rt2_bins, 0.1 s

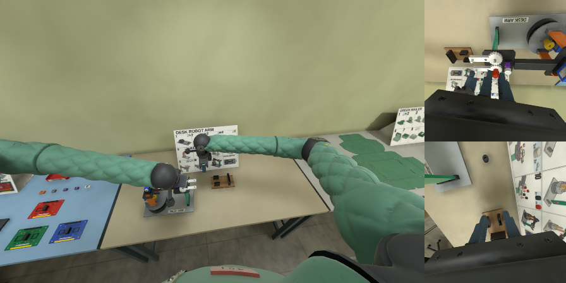R 654 -33 147, 0 0 -100, 100 -4 0, 35. L 516 88 242, 41 -12 -91, 30 96 0, 14. Base. Camera 147 -11 844, 72 -10 -69, -14 -99 0

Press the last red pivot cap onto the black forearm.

0 128 128 128 128 128 128 174 127 127 124 128 128 128 255 128 128 128
